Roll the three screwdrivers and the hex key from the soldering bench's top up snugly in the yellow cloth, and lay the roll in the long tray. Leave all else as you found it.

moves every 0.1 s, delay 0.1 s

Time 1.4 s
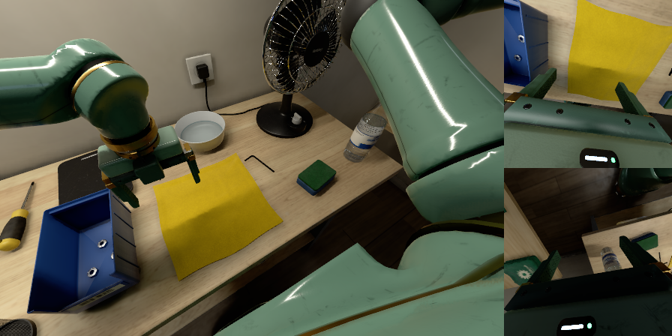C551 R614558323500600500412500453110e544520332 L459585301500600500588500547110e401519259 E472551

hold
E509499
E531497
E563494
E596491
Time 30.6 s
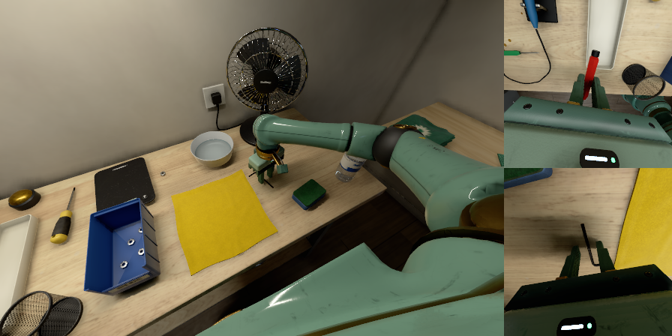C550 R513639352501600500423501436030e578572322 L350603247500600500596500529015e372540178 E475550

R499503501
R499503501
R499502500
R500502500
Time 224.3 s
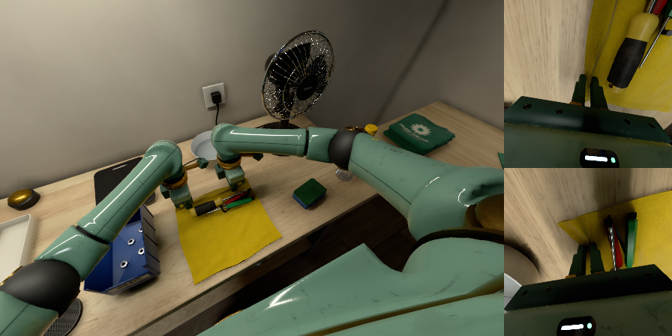C550 R485639343500600500543500410009e555575325 L450639326501600500542500409010e420588261 E475550

hold
R500503500500500499497
hold
hold
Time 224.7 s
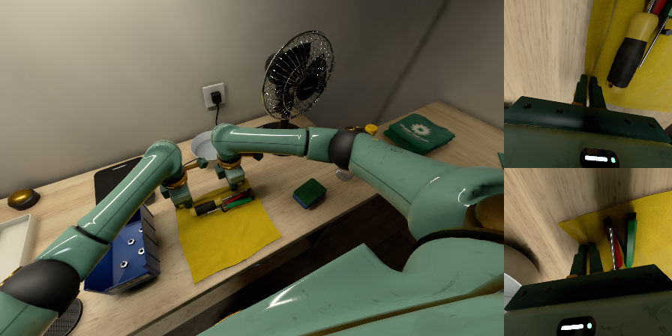C550 R485639343500600500543500410006e555575325 L450639326501600500542500409006e420588261 E475550

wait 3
R500502500
hold
R501503500
hold
hold
R500503500
hold
hold
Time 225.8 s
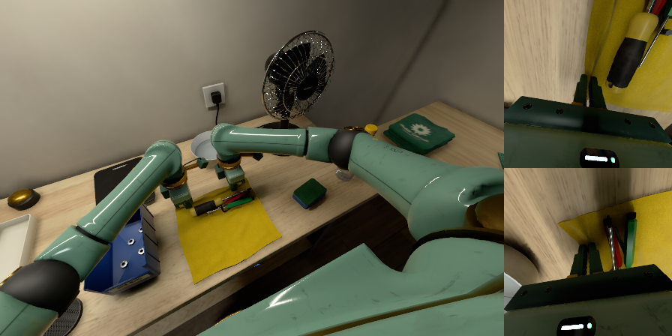C550 R485639343500600500543500410006e555575325 L450639326501600500542500409006e420588261 E475550

hold
hold
hold
hold
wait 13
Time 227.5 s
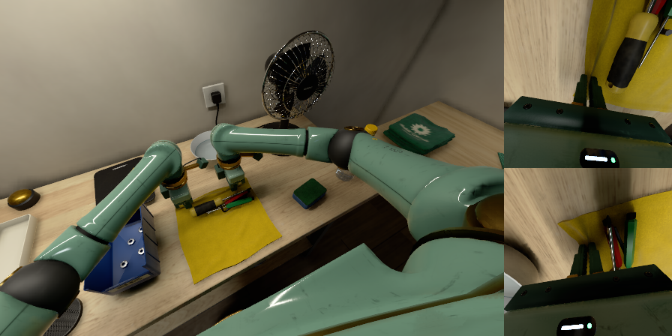C550 R485639343500600500543500410006e555575325 L450639326501600500542500409006e420588261 E475550

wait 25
R501501500 L500501499
R501499500 L500499499
R501496499 L501496499
R502493498500501500490 L502493499
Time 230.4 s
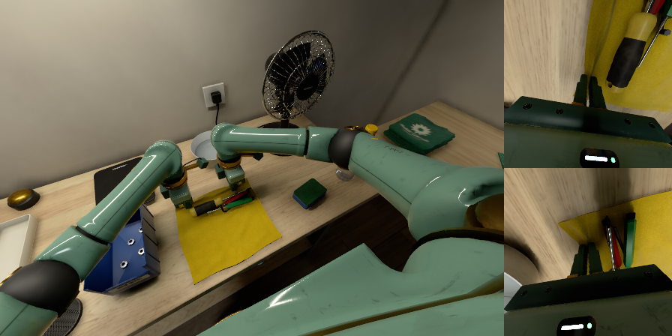C550 R485638342500600500543500410005e555575325 L450639326501600500542500409006e420588260 E475550

R502492498 L503492498500500501490
R502491497501500501500 L503491497
R502491496 L503491496501500501500
R502492494502500501500 L503492494502500501500
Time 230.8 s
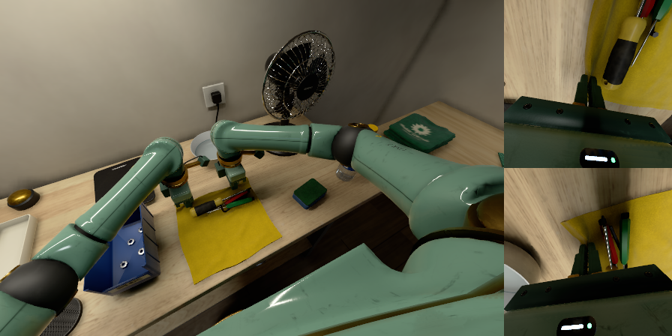C550 R486635341499600501542501409004e557573326 L451635325499600500542501409004e419587260 E475550

R503493493502500501500 L503493493502500501500
R504494493502500501500 L503494493502500501500
R504495493502500501500 L503494493502500501500
R504495492502500501500 L503494493502500501500
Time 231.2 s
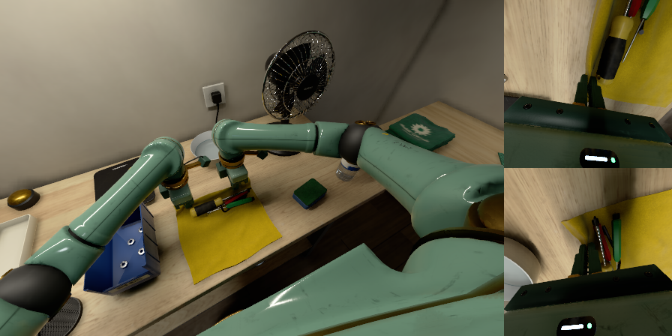C550 R487632338498600504542505409004e561572326 L453632322498600504542505410004e416588258 E475550

R504494492502500501500 L504494492502500501500
R503494493503500501500 L504494492502500501500
R503494493503500501500 L503494492502500501500
R504494493502500501500 L503495493503500501500
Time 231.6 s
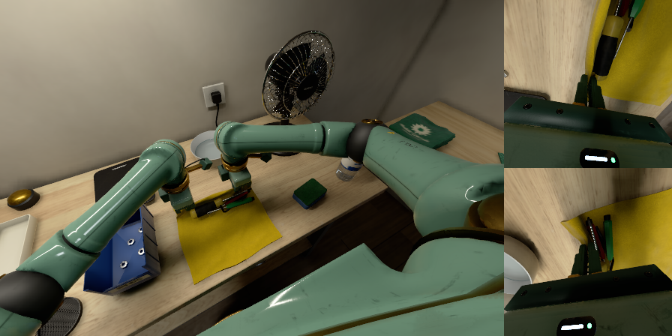C550 R489630335496600508542509410004e564571326 L454630319496600508542509410004e414588257 E475550

R503494493502500501500 L504495493503500501500
R503494493503500501500 L504495492502500502500
R503494493503500501500 L503494492502500502500
R504494493502500501500 L503494493502500501500
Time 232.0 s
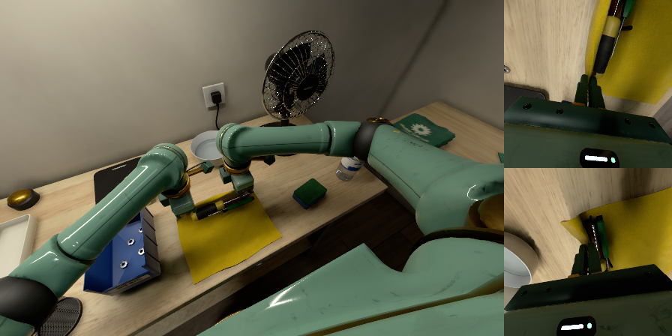C550 R490627332494599512542513410004e566571326 L456627316494599512542513410004e413589256 E475550

R503494494502500501500 L504495495502500501500
R502495495 L503496496502500501500
R502497496501500500500 L502497496
R502499497501500500500 L501498496
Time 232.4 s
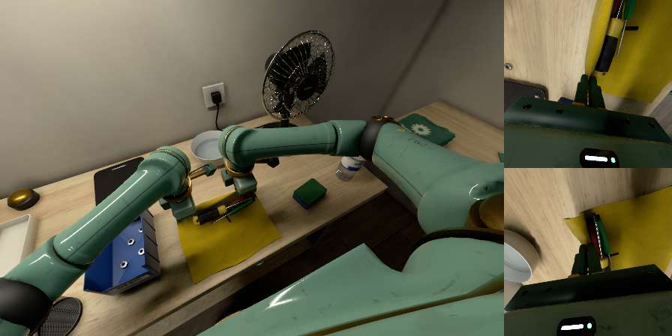C550 R491625330493599514542516410004e568570326 L457625314493599515542517411004e412588255 E475550

hold
L500499499
L500499500501500501500
hold
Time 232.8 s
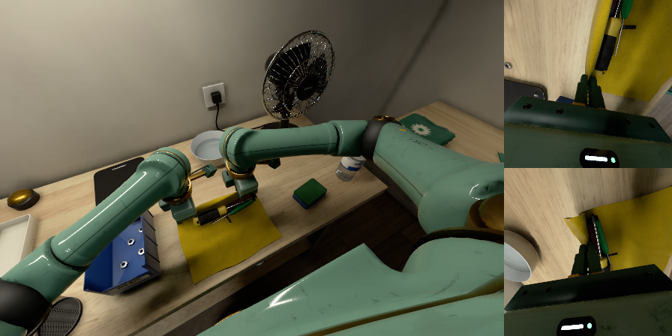C550 R492625329493599515542516411004e568570326 L457625313493599515542517411004e411588255 E475550

R500499499
R500499499501500501500 L500500499
R501498498 L500499498
R502497497502500501500 L501497496501500500500
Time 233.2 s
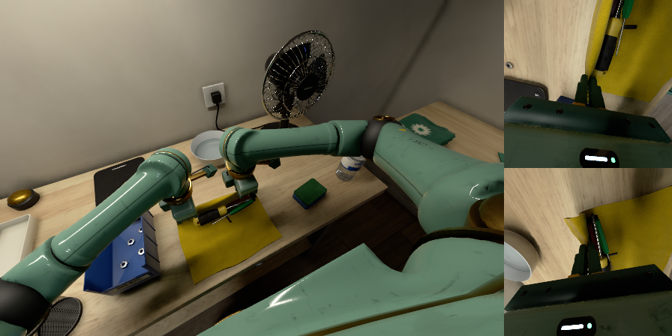C550 R492625329493599515542517411004e569570326 L457625313492598516542517411004e411588255 E475550

R503497495503500501500 L502496494502500501500
R503497492503500501500 L503496492503500501500e499503496
R504497491503500501500 L503496492503500501500
R504498491504500502500 L504496491503500501500
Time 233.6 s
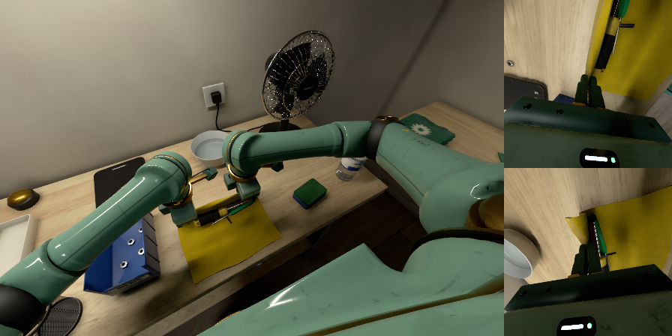C550 R493623327491598519541521411004e570570326 L458623310492598519542521411004e410589254 E475550

R504499491504500502500 L504498491503500502500
R505500491504500501500 L503501491503500502500
R505503491505500502500 L503504491504500502500
R504505491505500502500 L503505492504500502500
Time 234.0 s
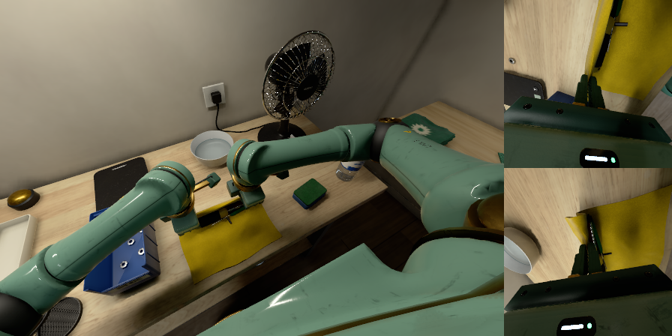C550 R495623323488596525541528413004e572571324 L460623306489597524541526413004e409590252 E475550

R504506492505500502500 L504506492504500502500
R504507493505500502500 L504506492505500502500
R504508493504500502500 L503507493505500502500
R503509493503500501500 L502508494504500502500
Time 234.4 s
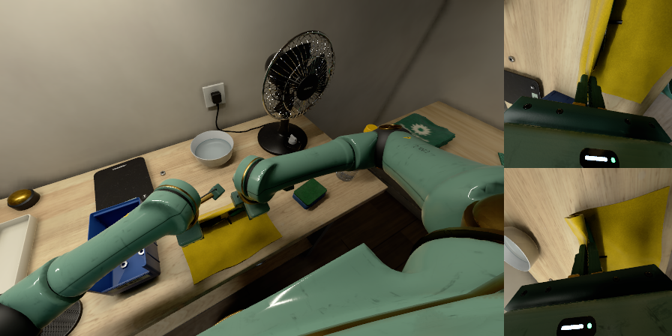C550 R496626319485594532540535415004e574575322 L461626303487594530540533415004e410593248 E475550

R502510494503500501500 L501508495503500502500
R502511495504500502500 L501509495503500502500
R502509496 L502508497504500502500
R501506497502500501500 L502506498503500502500
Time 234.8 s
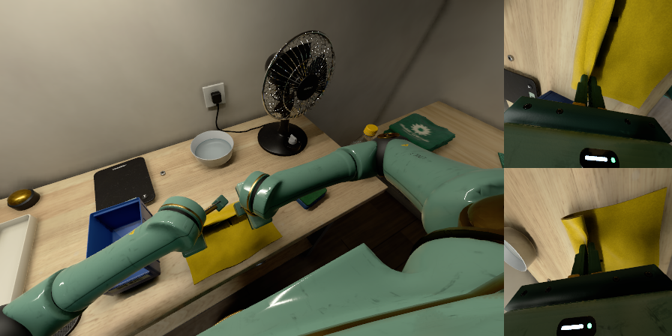C550 R497631317483591537539540417004e575578320 L462630301484592535539539416004e410596246 E475550

R500505499502500501500 L501505499502500501500
R500504500502500501500 L499504500502500501500
hold
L500500499
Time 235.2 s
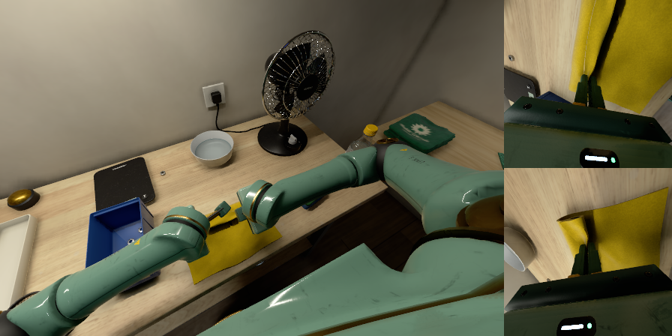C550 R497633317482590539538543418004e576579319 L462632301482591538538542418004e410597245 E475550

hold
hold
hold
hold
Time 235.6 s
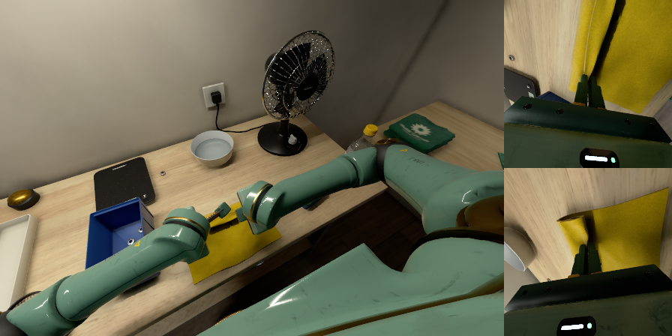C550 R497633317482590539538543418004e576579319 L462632301482591538538542418004e410597245 E475550

hold
hold
hold
hold
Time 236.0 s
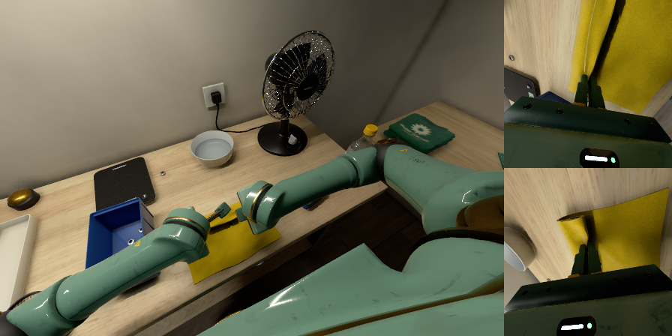C550 R497633317482590539538543418004e576579319 L462632301482591538538542418004e410597245 E475550

hold
hold
hold
hold
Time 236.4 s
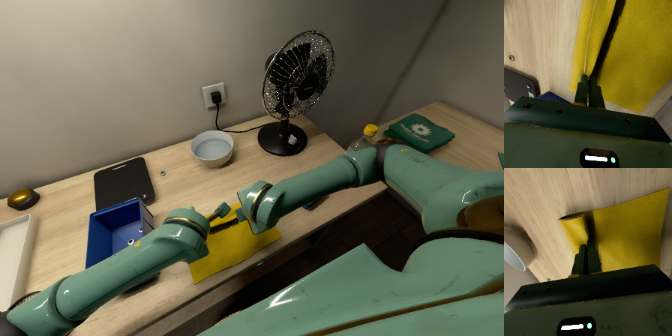C550 R497633317482590539538543418004e576579319 L462632301482591538538542418004e410597245 E475550

R501501499500501499515 L501501499500500500514
R502501498500501499516 L502502498500500500516
R503501496 L503502497
R503501495 L503501496
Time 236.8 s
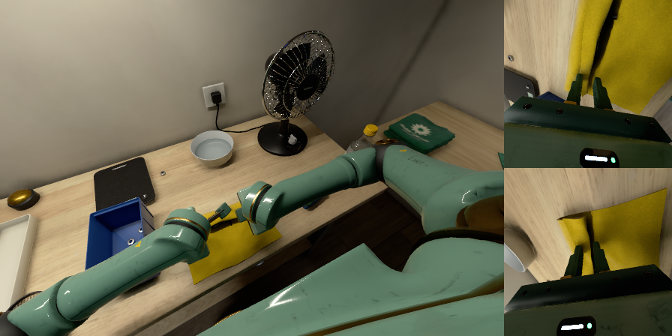C550 R498633316483590539538543418020e576580319 L463633300482591538538542418020e411597244 E475550

R502500496 L503499496
R501498497499500500500 L501497498
R501492498497500499500 L500492498497500499500
R500486499495500497500 L500486499494500497500
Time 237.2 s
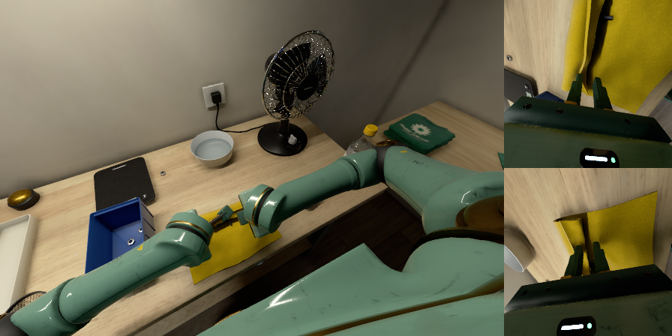C550 R499633315483591538538541417020e576579319 L463632299483591538538541417020e411597245 E475550

R498483502492500496500 L498483502492500496500e501494509
R497482506490500496496 L496482506490500496496
R495483511489500495500 L495486511489500495500
R493485515488500494495 L493490515488500494496
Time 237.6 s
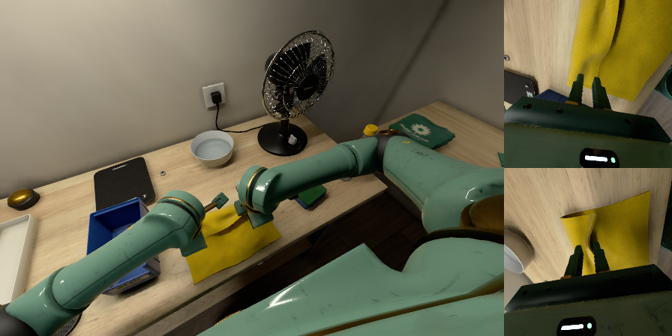C550 R498626316488596526540529413016e573572324 L462625301488596525540528413016e411593250 E475550

R491490519487500494500 L491494519488500494500
R490495522488500494497 L489496522488500494497
R490500522489500495500 L490500521489500495500e508492513
R491502519490500496500 L492503519491500496500
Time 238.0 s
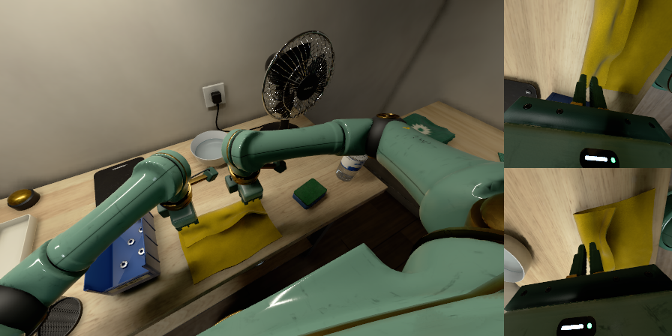C550 R494622325498600508542508409007e567568327 L458623310497600507542507409008e412587257 E475550

R495501511494500498500 L495502511495500498500
hold
R500500499 L500500499500500500500
R500500499
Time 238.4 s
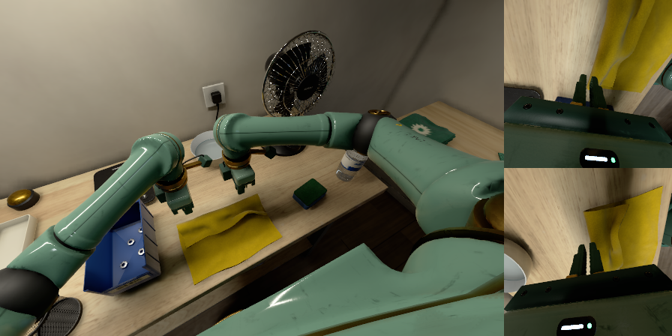C550 R492623329500600500542500409007e564567328 L457623314500600499542499409008e414586258 E475550

hold
hold
hold
R504498493500500500504 L504497493501500500503
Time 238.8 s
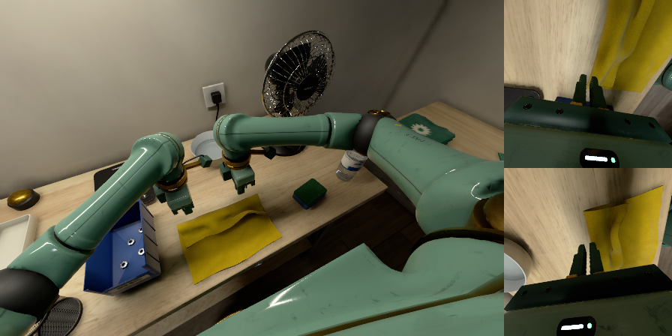C550 R492623329500600500542500409007e564567328 L457624314500600499542499409008e414587258 E475550

R508497485500500500510 L508496486501500500510
R512497478 L513497479
R515498472500500500508 L517498473500500500507
R516500467 L520499467e495502495
